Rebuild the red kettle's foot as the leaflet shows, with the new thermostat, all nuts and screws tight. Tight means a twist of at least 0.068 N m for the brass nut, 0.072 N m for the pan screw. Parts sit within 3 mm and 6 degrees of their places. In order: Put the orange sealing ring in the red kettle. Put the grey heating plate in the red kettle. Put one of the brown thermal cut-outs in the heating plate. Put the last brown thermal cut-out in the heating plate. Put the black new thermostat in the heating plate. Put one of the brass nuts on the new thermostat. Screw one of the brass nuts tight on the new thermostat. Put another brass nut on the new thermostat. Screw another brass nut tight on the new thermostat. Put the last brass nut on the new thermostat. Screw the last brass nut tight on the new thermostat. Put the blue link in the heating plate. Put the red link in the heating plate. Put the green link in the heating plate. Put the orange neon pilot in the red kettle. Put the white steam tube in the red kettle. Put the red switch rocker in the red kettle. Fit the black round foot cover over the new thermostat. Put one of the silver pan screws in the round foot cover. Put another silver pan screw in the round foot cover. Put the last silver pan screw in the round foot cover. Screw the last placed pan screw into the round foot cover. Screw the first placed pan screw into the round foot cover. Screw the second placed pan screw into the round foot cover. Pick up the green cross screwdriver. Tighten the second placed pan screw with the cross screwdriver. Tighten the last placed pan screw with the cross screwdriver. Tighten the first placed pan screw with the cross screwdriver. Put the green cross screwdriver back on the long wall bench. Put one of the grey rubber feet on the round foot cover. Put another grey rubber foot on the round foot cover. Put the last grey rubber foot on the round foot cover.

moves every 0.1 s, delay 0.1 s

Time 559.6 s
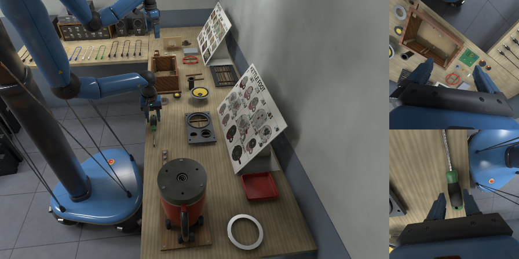C545 R441705469500600500401500486041e382619421 L433646583500600500448500585094e370612541

R500514500
R500508499
R499503499
R499501500
hold
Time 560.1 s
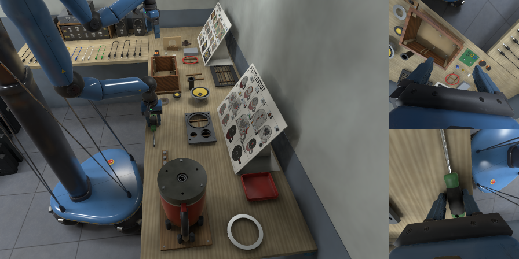C545 R441711469500600500401500487041e384619423 L433646583500600500448500585094e370612541

R500500500500500500493
hold
hold
R500499500
R500499500500500500493
hold
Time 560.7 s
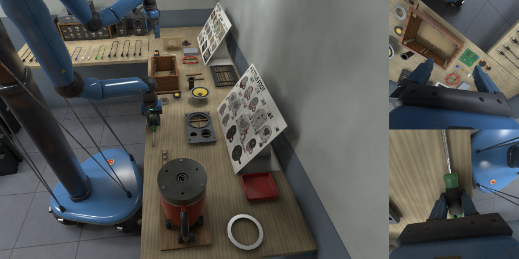C545 R441711469500600500401500487034e384619423 L433646583500600500448500585094e370612541

R500498500500500500493
R500488500
R500477500
R500474500
R500478500
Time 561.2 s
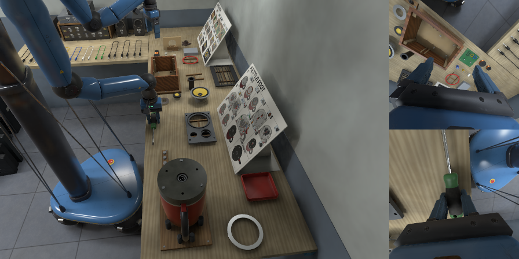C545 R441705469500600500401500487033e382619421 L434646583500600500448500585094e370612541

R499487500
hold
hold
R501500500
hold
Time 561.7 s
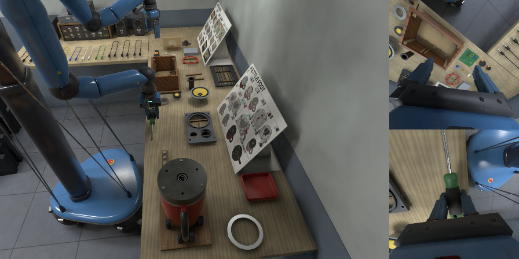C545 R441699469500600500401500487033e381619420 L433646583500600500448500585094e370612541

hold
R503482495500502500500
R508465488500505500500
R514463478500508500500
R520469469500510500500
